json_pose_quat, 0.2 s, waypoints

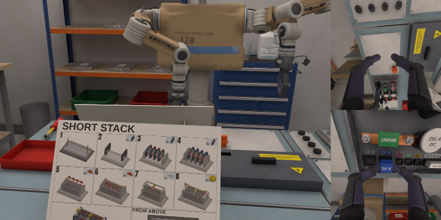R 264 -87 57, 0 -3 -100, 3 -100 3, 23, tips 0 -19 145, 0 20 146. L 347 332 226, 0 0 -100, 100 0 0, 24, tips 0 20 146, 0 -20 146. Base. Camera 1551 25 537, -94 -12 -32, -13 99 1
{"right": {"position": [0.264, -0.087, 0.057], "rotation": [0.013, 1.000, 0.017, 0.001], "gripper": 0.023, "thumb": [0.000, -0.019, 0.145], "index": [0.000, 0.020, 0.146]}, "left": {"position": [0.347, 0.332, 0.226], "rotation": [0.000, 0.709, 0.705, -0.001], "gripper": 0.024, "thumb": [0.000, 0.020, 0.146], "index": [0.000, -0.020, 0.146]}, "base": [0.000, 0.000, 0.000]}

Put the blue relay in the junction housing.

{"right": {"position": [0.265, -0.086, 0.049], "gripper": 0.008, "thumb": [0.000, 0.010, 0.130], "index": [0.000, -0.022, 0.120]}, "left": {"position": [0.347, 0.333, 0.225], "rotation": [0.001, 0.713, 0.702, -0.004], "index": [0.000, -0.021, 0.146]}, "base": [0.000, 0.001, 0.000]}
